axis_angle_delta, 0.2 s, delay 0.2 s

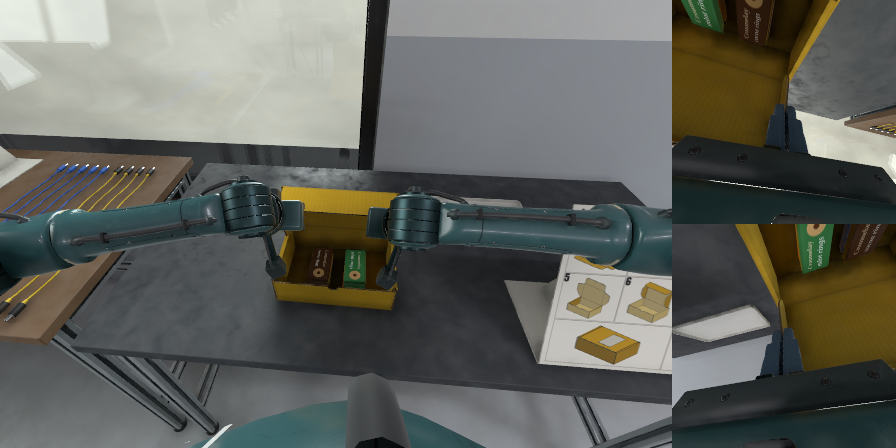R 536 -63 178, 70 -1 -72, 4 100 2, 2. L 536 159 179, 70 5 -72, -9 100 -2, 2. Base. Head 6 43. Camera 111 8 576, 73 7 -68, 10 -100 0

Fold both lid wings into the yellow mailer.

right position: -3.0 -0.1 -3.7; rotation: 0.03 -1.00 0.00 16.9; gripper: 0.0
left position: -2.9 0.0 -3.8; rotation: 0.03 -1.00 0.00 17.4; gripper: 0.0
base: 0.0 0.0 0.0
head: -0.1 0.0
